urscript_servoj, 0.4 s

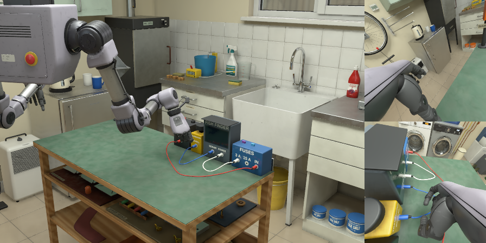R joints 9 14 85 -10 -101 150, 440 -461 92, 43 -8 -90, -78 -53 -32, 13, tips 15 27 108, 23 66 109, 5 44 72, -11 40 65, -27 38 57. L joints 4 5 110 -9 -78 38, 501 329 188, 11 -13 -99, -83 -56 -2, 96, tips 15 12 123, 26 -105 124, 5 -106 125, -16 -106 122, -40 -102 103. Torso joints 627. Base. Camera -1200 -834 741, 92 22 -32, 23 -97 0
servoj([0.1633, 0.2432, 1.4896, -0.1671, -1.7700, 2.6197]) # right
rq_move(220) # right
set_thumb([0.015, 0.027, 0.108]) # right
set_index([0.023, 0.066, 0.109]) # right
set_middle([0.005, 0.044, 0.072]) # right
set_ring([-0.011, 0.040, 0.065]) # right
set_little([-0.027, 0.038, 0.057]) # right
servoj([0.0740, 0.0930, 1.9253, -0.1620, -1.3650, 0.6594]) # left
rq_move(0) # left
set_thumb([0.015, 0.012, 0.123]) # left
set_index([0.026, -0.105, 0.124]) # left
set_middle([0.005, -0.106, 0.125]) # left
set_ring([-0.016, -0.106, 0.122]) # left
set_little([-0.040, -0.102, 0.103]) # left
set_torso([0.627])
set_base([0.000, 0.000, 0.0000])

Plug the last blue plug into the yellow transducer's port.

servoj([-0.0093, 0.2423, 1.8689, -0.1949, -1.9369, 2.4625]) # right
rq_move(160) # right
set_thumb([0.015, 0.010, 0.116]) # right
set_index([0.024, 0.082, 0.116]) # right
set_middle([0.005, 0.044, 0.074]) # right
set_ring([-0.011, 0.040, 0.066]) # right
set_little([-0.027, 0.038, 0.059]) # right
servoj([0.0738, 0.0913, 1.9252, -0.1644, -1.3641, 0.6590]) # left
set_base([0.000, 0.000, -0.0001])
